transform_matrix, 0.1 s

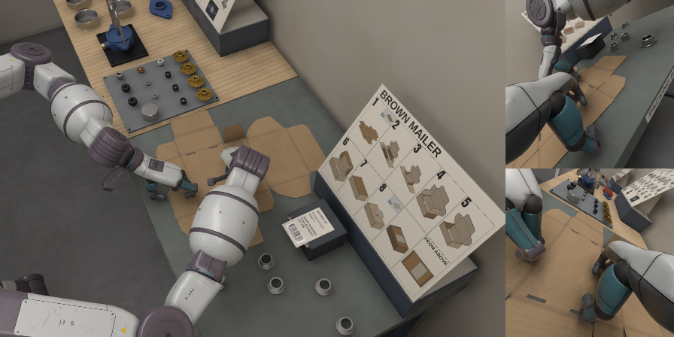R 798 -23 2, 0 -2 -100, 21 98 -2, 30, tips 24 23 134, 25 92 134, 9 55 93. L 626 0 5, 15 -8 -99, -87 47 -17, 31, tips 25 -22 133, 24 -93 135, 8 -54 93. Base. Camera 488 -785 1201, 26 53 -81, 90 -44 0
right matrix: -0.978 0.210 0.001 0.798 0.210 0.978 -0.017 -0.023 -0.005 -0.016 -1.000 0.002; gripper: 0.030; thumb: 0.024 0.023 0.134; index: 0.025 0.092 0.134; middle: 0.009 0.055 0.093
left matrix: -0.474 -0.868 0.151 0.626 -0.881 0.467 -0.083 0.000 0.002 -0.172 -0.985 0.005; gripper: 0.031; thumb: 0.025 -0.022 0.133; index: 0.024 -0.093 0.135; middle: 0.008 -0.054 0.093
base: 0.000 0.000 0.000

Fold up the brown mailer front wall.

right matrix: -0.979 0.205 -0.007 0.797 0.205 0.978 -0.038 -0.025 -0.001 -0.039 -0.999 -0.014; gripper: 0.033; thumb: 0.024 0.022 0.135; index: 0.024 0.095 0.139; middle: 0.009 0.054 0.093
left matrix: -0.472 -0.868 0.154 0.638 -0.882 0.464 -0.085 0.000 0.003 -0.176 -0.984 0.001; gripper: 0.032; thumb: 0.025 -0.021 0.134
